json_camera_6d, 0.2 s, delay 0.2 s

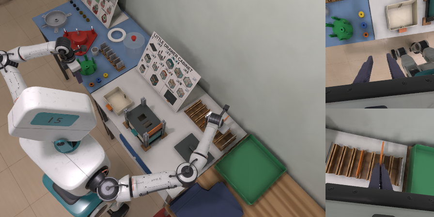R 321 92 1412, 29 14 95, 67 67 -31, 3. L -462 -168 1356, -5 45 89, 63 71 -32, 44. Base. Camera 1402, 5 -45 -89
{"right": {"position": [0.321, 0.092, 1.412], "rotation": [0.679, -0.727, -0.102, 0.673, 0.672, -0.310], "gripper": 0.003}, "left": {"position": [-0.462, -0.168, 1.356], "rotation": [0.775, -0.546, 0.319, 0.630, 0.708, -0.319], "gripper": 0.044}, "base": [0.000, 0.000, 0.000]}

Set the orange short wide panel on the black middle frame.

{"right": {"position": [0.219, 0.048, 1.362], "rotation": [0.373, -0.927, -0.017, 0.918, 0.372, -0.137], "gripper": 0.000}, "left": {"position": [-0.462, -0.167, 1.356], "rotation": [0.775, -0.546, 0.318, 0.630, 0.708, -0.319], "gripper": 0.044}, "base": [0.000, 0.000, 0.000]}
